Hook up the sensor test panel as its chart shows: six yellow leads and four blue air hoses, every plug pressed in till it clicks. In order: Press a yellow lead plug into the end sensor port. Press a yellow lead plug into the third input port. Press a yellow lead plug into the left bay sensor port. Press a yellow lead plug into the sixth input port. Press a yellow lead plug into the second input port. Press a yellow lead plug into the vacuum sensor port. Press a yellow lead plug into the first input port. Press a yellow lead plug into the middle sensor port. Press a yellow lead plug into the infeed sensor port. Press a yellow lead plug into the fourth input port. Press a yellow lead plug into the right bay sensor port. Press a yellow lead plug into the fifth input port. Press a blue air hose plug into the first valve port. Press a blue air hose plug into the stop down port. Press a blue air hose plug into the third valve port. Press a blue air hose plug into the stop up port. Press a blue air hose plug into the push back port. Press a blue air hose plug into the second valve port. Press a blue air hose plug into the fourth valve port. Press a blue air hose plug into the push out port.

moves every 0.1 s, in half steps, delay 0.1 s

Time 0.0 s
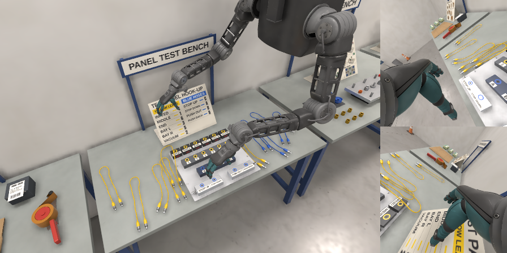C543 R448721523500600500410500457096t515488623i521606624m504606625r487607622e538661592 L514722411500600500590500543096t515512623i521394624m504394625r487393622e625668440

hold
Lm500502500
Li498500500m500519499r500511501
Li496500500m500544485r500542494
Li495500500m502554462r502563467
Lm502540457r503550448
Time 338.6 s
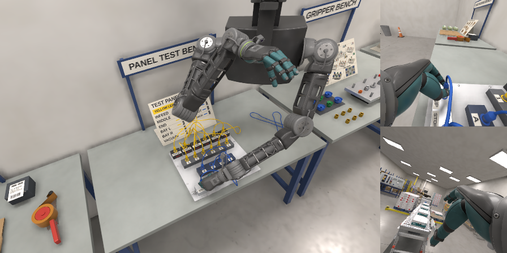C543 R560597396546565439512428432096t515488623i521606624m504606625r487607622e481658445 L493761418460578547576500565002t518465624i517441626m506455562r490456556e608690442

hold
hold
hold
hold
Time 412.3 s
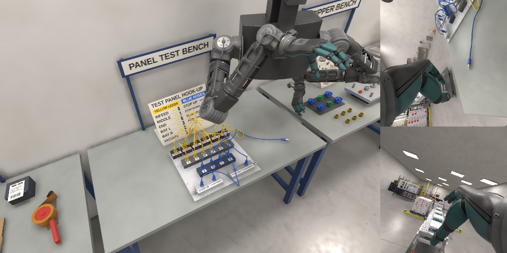C543 R598597404556565448523428435096t515488623i521606624m504606625r487607622e511658438 L653739518545579458569500573014t515474624i515432626m506457574r490460566e719669507

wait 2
Le507488517
Le511476533
Le511472536
Le509474535
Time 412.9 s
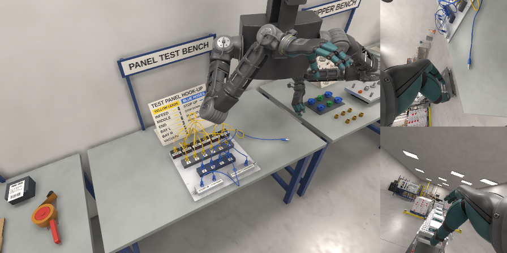C543 R598597404556565448523428435096t515488623i521606624m504606625r487607622e511658438 L653739518545579458569499573014t515474624i515432626m506457574r490460566e721666511

Le508476533
Le507474535
Le505474534
Le502476534
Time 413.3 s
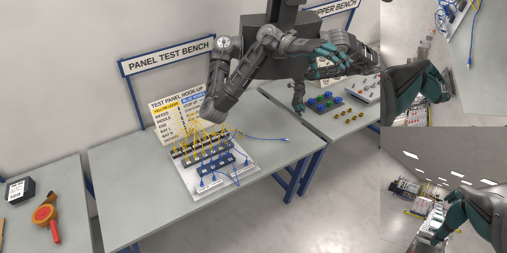C543 R598597404556565448523428435096t515488623i521606624m504606625r487607622e511658438 L653739518545579458569499573014t515474624i515432626m506457574r490460566e722661518

Le504474532
Le499474534
Le499474534
Le498474536
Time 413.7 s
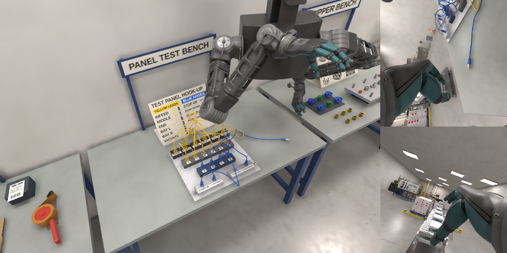C543 R598597404556565448523428435096t515488623i521606624m504606625r487607622e511658438 L653739518545579458569499573014t515474624i515432626m506457574r490460566e723655526

Le495474536
Le494472537
Le493472539
Le493472536
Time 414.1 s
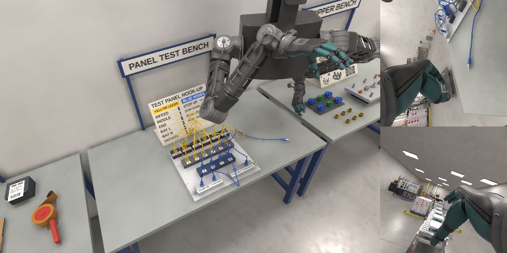C543 R598597404556565448523428435096t515488623i521606624m504606625r487607622e511658438 L653739518545579458569499573014t515474624i515432626m506457574r490460566e722650534

hold
hold
hold
hold
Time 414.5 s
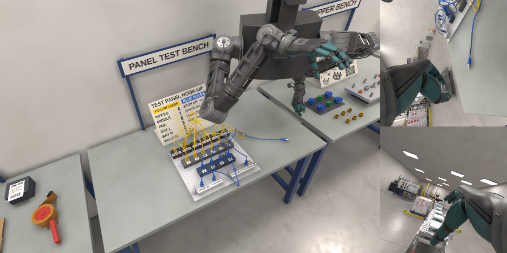C543 R598597404556565448523428435096t515488623i521606624m504606625r487607622e511658438 L653739518545579458569500573014t515474624i515432626m506457574r490460566e721646538

L479492487497492497500e489520506
L459488474494484495500e474544515
L442506466494476492500e448574526
L441532464492470488500e423594534
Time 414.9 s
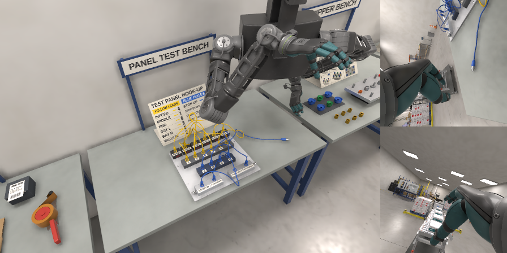C543 R598597404556565448523428435096t515488623i521606624m504606625r487607622e511658438 L647737514550577460563500578014t515474624i515432626m506457574r490460566e718651540

L445552468491466486500e410602525
L456560475493466486500e405590521
L463564476493466486500e399574521
L464568477495464485500
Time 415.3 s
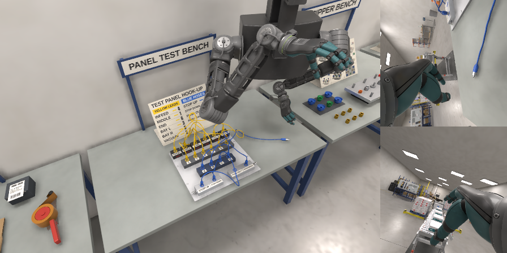C543 R598597404556565448523428435096t515488623i521606624m504606625r487607622e511658438 L637748508566568470541500591014t515474624i515432626m506457574r490460566e700671545

L463574476496466486500
L463576476498470487500
L469568478498478490500
L476554482498486496500
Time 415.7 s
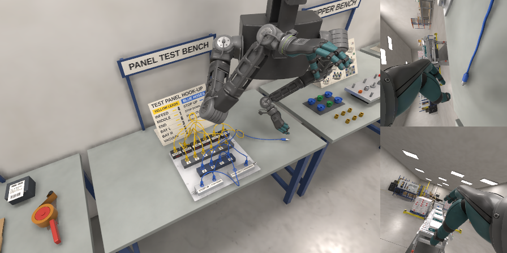C543 R598597404556565448523428435096t515488623i521606624m504606625r487607622e511658438 L630764504579560485519500598014t515474624i515432626m506457574r490460566e676684547

L488534489
L497516497
hold
L502502501500500500500
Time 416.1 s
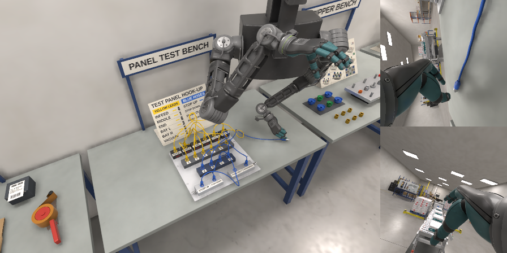C543 R598597404556565448523428435096t515488623i521606624m504606625r487607622e511658438 L628770502580559488515500599014t515474624i515432626m506457574r490460566e666688545

L500500500
hold
hold
hold
L500522500
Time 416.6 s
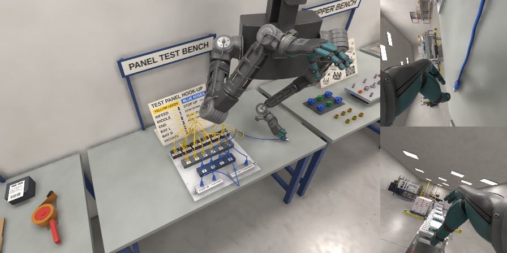C543 R598597404556565448523428435096t515488623i521606624m504606625r487607622e511658438 L628770502580559488515500599014t515474624i515432626m506457574r490460566e666688545

L498542499500502500500
L497542497
L500532497
L503518500
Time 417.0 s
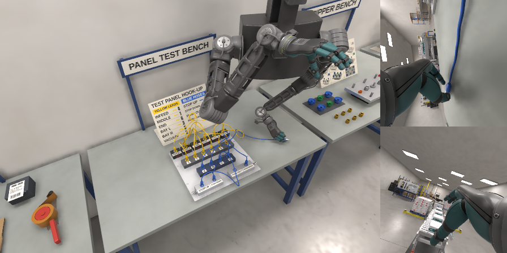C543 R598597404556565448523428435096t515488623i521606624m504606625r487607622e511658438 L627777502580558487516500599014t515474624i515432626m506457574r490460566e663690543

hold
L500500500
hold
Lt500495500i500506500
hold
Lt500495500i500507500
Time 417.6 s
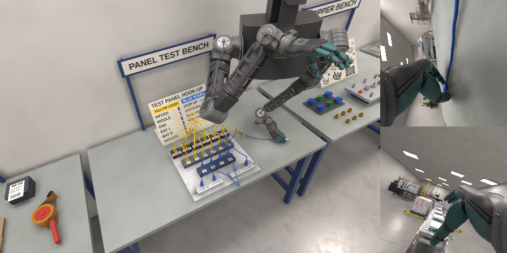C543 R598597404556565448523428435096t515488623i521606624m504606625r487607622e511658438 L627779502580559487515500599010t515471625i515435626m506457574r490460566e662691542

Lt500495500i501507500
L502502501t500495500i501507500
Lt500499500i500503499
Lt501493498i501509497m500500499r500500499
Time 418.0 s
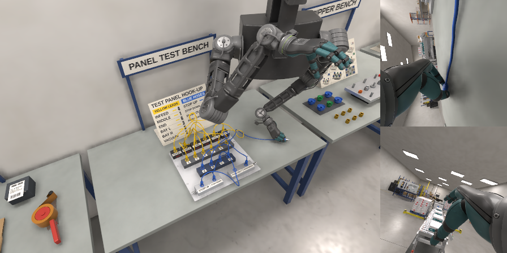C543 R598597404556565448523428435096t515488623i521606624m504606625r487607622e511658438 L627779502580559487516500599004t514467625i515440627m506457574r490460566e662691542

L502502501t502487495i503515494m500500497r500500497
Lt502483494i503519493
Lm500500497r500500497
L499502502t502484495i503519493m500500497r500500497
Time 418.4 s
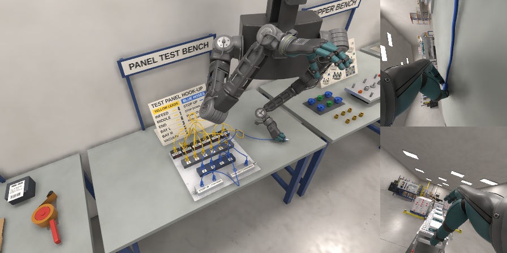C543 R598597404556565448523428435096t515488623i521606624m504606625r487607622e511658438 L628779502580559487516501599002t515466624i516441626m506457572r490460564e662691542

Lm500500497
Lm500500497r500500497
L500502503
Lm500500497r500499497
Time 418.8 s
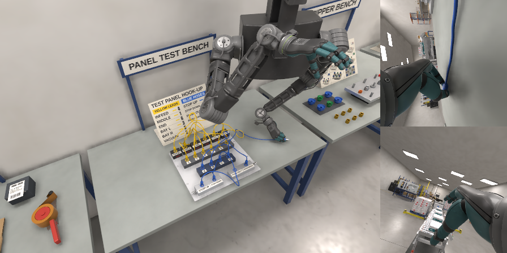C543 R598597404556565448523428435096t515488623i521606624m504606625r487607622e511658438 L628779502580558487515501599002t514466624i516441626m507457569r490460561e662691542

L500500503t503481493i504522491m500500497
L499480502t503479492i504524490m500500497r500499498
L496456499502500501500t503482493i504520491m500500497r500499498
L486428488502502510500t504484495i501518493m500499498
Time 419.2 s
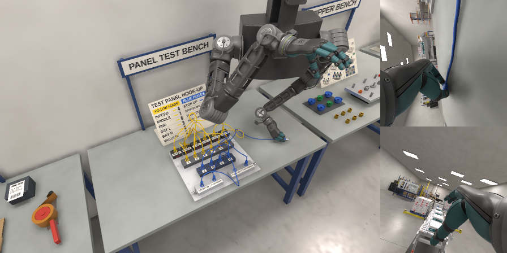C543 R598597404556565448523428435096t515488623i521606624m504606625r487607622e511658438 L627777502580559487516500599001t514465624i518442626m507456565r490459557e663691543

L475410480504502517500t505491498i498511496r500499499
L464404474505504525500t506490497i498512495m500499499r500499499
L460412470505504528500t506486496i501514495
L473446479503502518500t504483495i502516494e521494500
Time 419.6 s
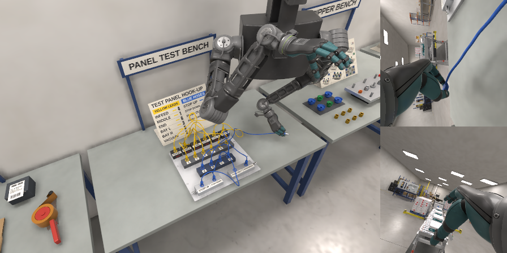C543 R598597404556565448523428435096t515488623i521606624m504606625r487607622e511658438 L621758497570571488518499598003t515467624i516442626m507455563r490457556e673685548

L490480494t503481493i503518493
L498498499t502484494i502517493
Lt502490497i501511496
Li500511496
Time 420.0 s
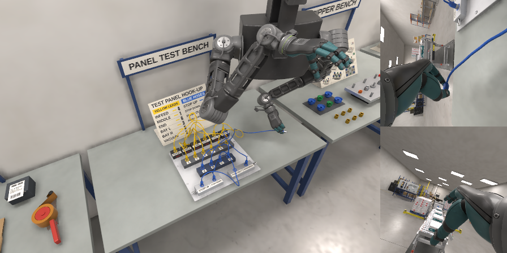C543 R598597404556565448523428435096t515488623i521606624m504606625r487607622e511658438 L618753496566574488518499598003t516466624i517442626m507455562r490457555e674685547

hold
Lt502488496
L485476490501502511500t502484495i502515495
L467442474505506525500
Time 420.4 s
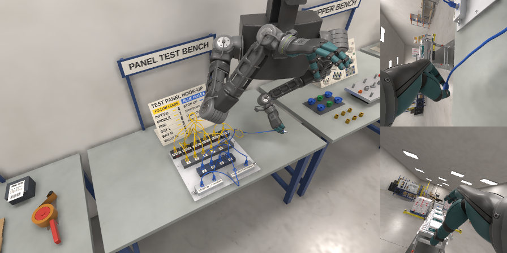C543 R598597404556565448523428435096t515488623i521606624m504606625r487607622e511658438 L618753496566574488518500598003t516467624i516442626m507455562r490457555e674685547

L455426463508508533500i503516494
L448430460508510536500
L443444458508510536500
L440456456508512536500
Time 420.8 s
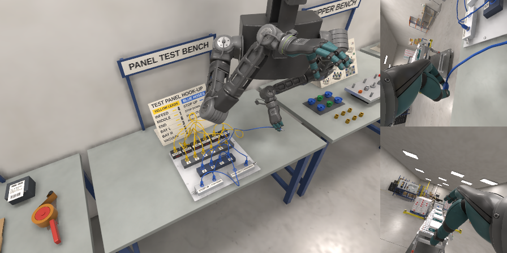C543 R598597404556565448523428435096t515488623i521606624m504606625r487607622e511658438 L609740489547587489524499597003t516466624i516442626m507455562r490457555e677684547

L437468453511512536500
L436478452512514535500t502484495i502517494
L436486449511514533500t502480493i503520492
L437494448511514533500t503477491i504523490e487532457
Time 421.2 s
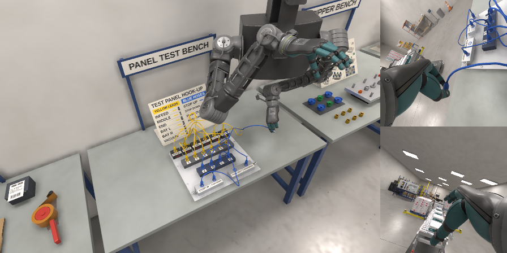C543 R598597404556565448523428435096t515488623i521606624m504606625r487607622e511658438 L594733479522597493533499595003t516466624i516442626m507455562r490457555e675687544

L438498449514516533500t503474489i505526487
L440500450514518533500t504471487i506529485
L436502452515518532500t504468485i506532483
L434504453516518530500
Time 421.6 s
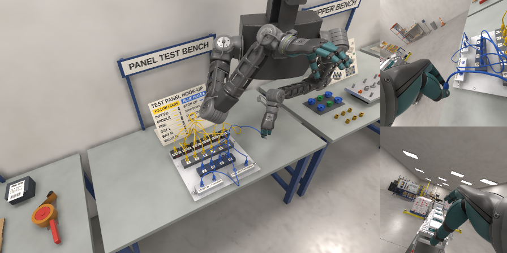C543 R598597404556565448523428435096t515488623i521606624m504606625r487607622e511658438 L580732468498600501544500590002t516466624i516443626m507455562r490457555e671694534

L433504449518518531500
L436504449519520530500
L434502448519520527500e488526392
L431504448519520527500e496520371
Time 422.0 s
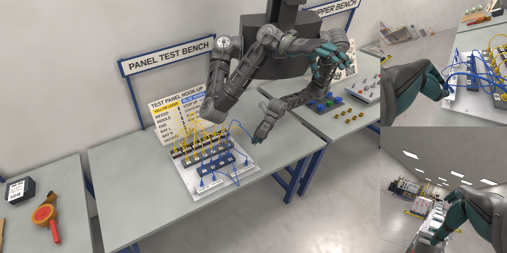C543 R598597404556565448523428435096t515488623i521606624m504606625r487607622e511658438 L563733457475595518558500582001t516465624i516443626m507455562r490457555e665702513

L431512445520522526500e492510363
L430522444521524524500e473500378
L434544445523522523500e462494401
L446572453523520520500e459490419
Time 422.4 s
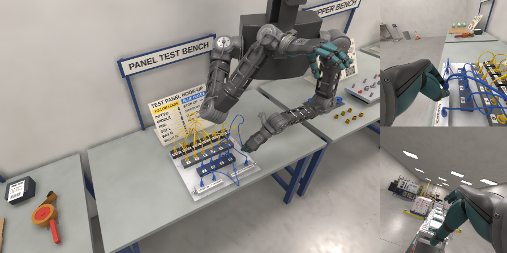C543 R598597404556565448523428435096t515488623i521606624m504606625r487607622e511658438 L549734448464587534569500572001t516465624i516443626m507455562r490457555e662703492

L467590468517514514500e465492448
L485592487
L496586499
L499572502t503467484i507534482
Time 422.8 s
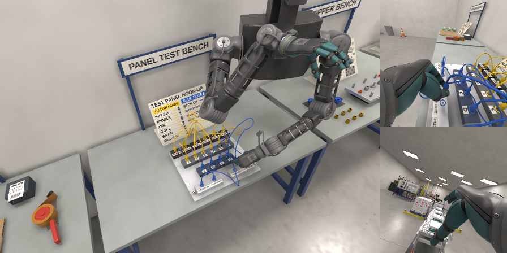C543 R598597404556565448523428435096t515488623i521606624m504606625r487607622e511658438 L540753441460578548576500565001t516465624i516443626m507455562r490457555e653701480

L500546497
L500522500
L502508501t505468485
Lt505475491i505527488
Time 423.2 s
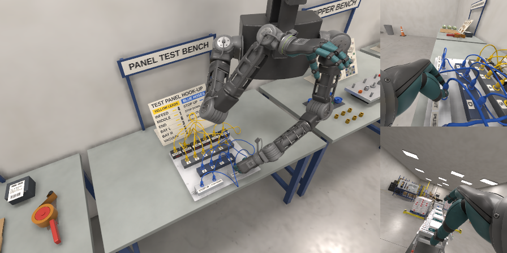C543 R598597404556565448523428435096t515488623i521606624m504606625r487607622e511658438 L540761441460578547576500565001t512465624i516443626m507455562r490457555e652701480

Lt505484495i503519493m500499499r500499500
Li503518493
Li503518493m499500500
Lm500500501
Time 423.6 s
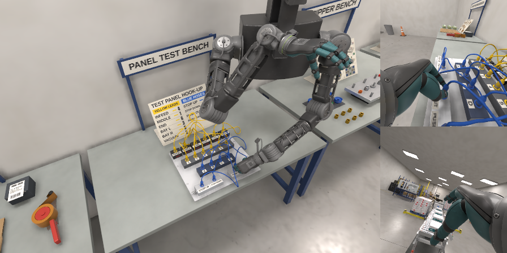C543 R598597404556565448523428435096t515488623i521606624m504606625r487607622e511658438 L540761441460578547576500565002t511466624i516443626m507454562r490456555e652701480

hold
hold
hold
hold
hold
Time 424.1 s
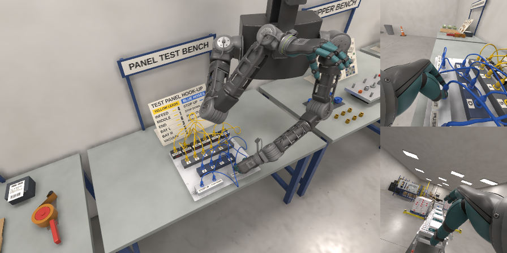C543 R598597404556565448523428435096t515488623i521606624m504606625r487607622e511658438 L540761441460578547576500565002t511466624i516443626m507454562r490456555e652701480

L501498498508500494500
L500496497515500486500
L498492496516500485500
L498492496516500488500
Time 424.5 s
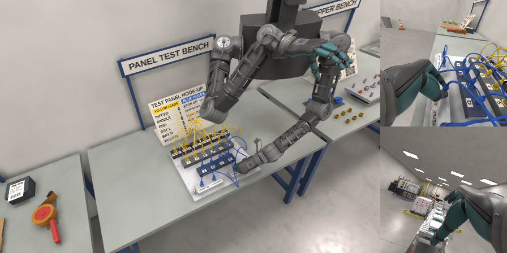C543 R598597404556565448523428435096t515488623i521606624m504606625r487607622e511658438 L540761441465577553576491565002t511466624i516443626m507454562r490456555e650701478

L500498497511502491500
L500502500
hold
hold
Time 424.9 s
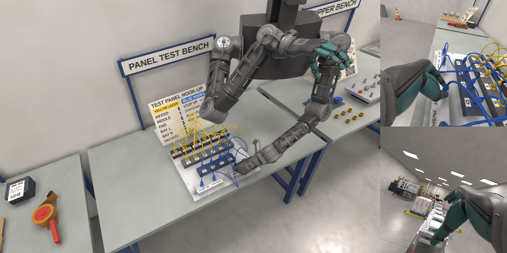C543 R598597404556565448523428435096t515488623i521606624m504606625r487607622e511658438 L540760441469576558576483563002t511466624i516443626m507454562r490456555e648700475

hold
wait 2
L497502500
L496504499
L496506499
